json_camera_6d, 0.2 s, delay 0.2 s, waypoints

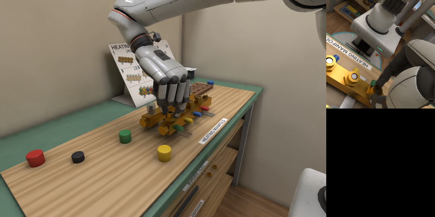R 23 7 539, 2 91 41, 79 24 -56, 7, tips 22 47 176, 22 86 178, 10 64 89, -15 61 79, -31 59 72. Base. Camera 321, -2 -91 -41
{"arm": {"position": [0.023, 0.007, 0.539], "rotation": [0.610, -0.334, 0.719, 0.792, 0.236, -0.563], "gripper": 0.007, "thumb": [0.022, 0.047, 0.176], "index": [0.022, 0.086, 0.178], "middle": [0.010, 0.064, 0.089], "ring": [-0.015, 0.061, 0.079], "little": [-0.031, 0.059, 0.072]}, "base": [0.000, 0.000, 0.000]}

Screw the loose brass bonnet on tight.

{"arm": {"position": [0.023, 0.007, 0.539], "rotation": [0.601, -0.337, 0.725, 0.799, 0.230, -0.555], "gripper": 0.010, "thumb": [0.021, 0.044, 0.176], "index": [0.022, 0.088, 0.178], "middle": [0.010, 0.064, 0.089], "ring": [-0.015, 0.061, 0.079], "little": [-0.030, 0.059, 0.072]}, "base": [0.000, 0.000, 0.000]}
